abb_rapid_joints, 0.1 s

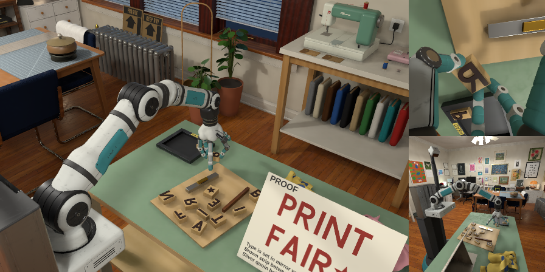R joints -4 56 63 -5 61 -100, 753 36 76, 2 -7 -100, -29 95 -8, 43, tips 0 -40 146, 111 -36 129, 12 21 151, -12 21 150, -111 -36 129. Torso joints 654. Base. Camera -292 -750 1044, 65 52 -56, 63 -78 1
MoveAbsJ [-4.5,55.8,62.6,-5.0,60.8,-100.3], vmax, fine, tool0;
g_MoveTo 42.9;
Set_thumb [0.0,-39.6,145.7];
Set_index [111.5,-36.5,129.3];
Set_middle [11.6,21.4,151.0];
Set_ring [-12.1,21.3,150.5];
Set_little [-111.5,-36.5,129.3];
Set_torso [653.5];
Set_base [0.0,0.0,0.0];

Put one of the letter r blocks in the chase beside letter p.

MoveAbsJ [-7.7,58.3,58.0,-3.8,59.5,-119.8], vmax, fine, tool0;
g_MoveTo 27.9;
Set_thumb [0.0,-22.0,139.3];
Set_index [111.1,-36.1,129.6];
Set_middle [8.5,9.8,146.3];
Set_ring [-9.5,10.0,146.3];
Set_little [-111.1,-36.1,129.6];
Set_base [0.0,-0.1,0.0];
